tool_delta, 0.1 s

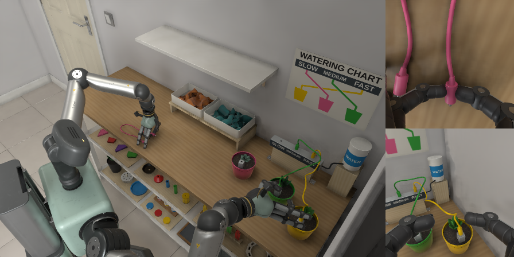R 276 814 562, 88 23 41, 42 0 -91, 36, tips 0 -28 129, 23 103 129, 0 26 131, -23 102 129. L -246 1097 1146, 0 100 0, 56 0 83, 8, tips 0 15 128, 23 -88 140, 0 -10 130, -23 -87 140. Base. Camera 1107, -2 68 74, 100 3 0

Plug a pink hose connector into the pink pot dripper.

R499493500501501500501t500499500i500500500m500500500r500500500 L500500481499500500492t500490494i500502501m500516490r500507504
